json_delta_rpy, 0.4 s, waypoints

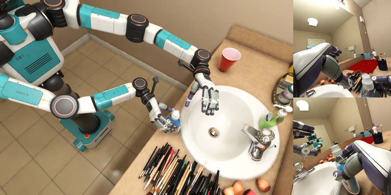R 677 177 929, 90 25 -35, 37 -86 34, 61, tips 15 8 122, 21 84 123, 4 85 123, -12 86 119, -28 88 105. L 724 222 1035, 19 -83 -53, -62 32 -72, 93, tips 15 10 122, 21 -103 119, 4 -105 123, -13 -106 119, -28 -102 98. Camera 753 -97 1555, -33 40 -86, 80 60 -2

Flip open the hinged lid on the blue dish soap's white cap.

{"right": {"position": {"x": 0.3, "y": 1.0, "z": 0.7}, "rotation": {"roll": 0.0, "pitch": 0.1, "yaw": 0.0}, "grip": 0.53, "thumb": {"thumb_x": 0.1, "thumb_y": 5.9, "thumb_z": 0.0}, "index": {"index_x": 0.0, "index_y": -5.5, "index_z": 0.0}, "middle": {"middle_x": 0.0, "middle_y": -6.5, "middle_z": 0.0}, "ring": {"ring_x": 0.0, "ring_y": -6.3, "ring_z": 0.0}, "little": {"little_x": 0.0, "little_y": -3.2, "little_z": 1.3}}, "left": {"position": {"x": 0.6, "y": 0.8, "z": 0.2}, "middle": {"middle_x": 0.0, "middle_y": 0.1, "middle_z": 0.0}}}
